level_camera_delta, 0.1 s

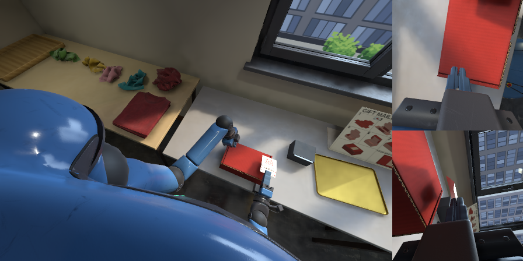R 361 756 217, 43 0 90, 0 -100 -1, 0. L 209 745 377, 38 92 1, -41 18 -90, 3. Base. Camera 1656, 0 85 53, 100 0 0

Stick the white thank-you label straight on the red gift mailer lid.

R483501509499499500499 L500500500500500500503 B500500500
